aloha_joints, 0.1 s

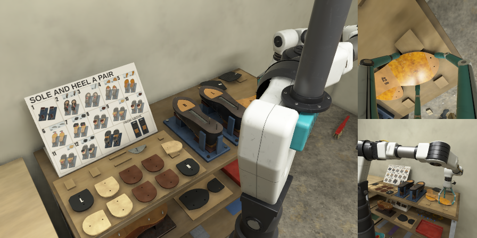R joints 91 116 -110 85 -89 69 -29, 193 -712 23, 0 -1 -100, -100 2 0, 114, tips 0 -62 200, 53 30 200, -58 34 200. Torso joints 365. Base. Camera -67 510 823, 42 -66 -62, -84 -54 0
[1.589, 2.019, -1.923, 1.489, -1.546, 1.201, -0.513, 0.65, 0.000, -0.062, 0.200, 0.053, 0.030, 0.200, -0.058, 0.034, 0.200, 0.365, 0.000, 0.000, 0.000]

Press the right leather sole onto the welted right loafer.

[1.590, 2.019, -1.923, 1.488, -1.544, 1.202, -0.515, 0.56, 0.000, -0.042, 0.199, 0.028, 0.019, 0.198, -0.031, 0.016, 0.199, 0.365, 0.000, 0.000, 0.000]
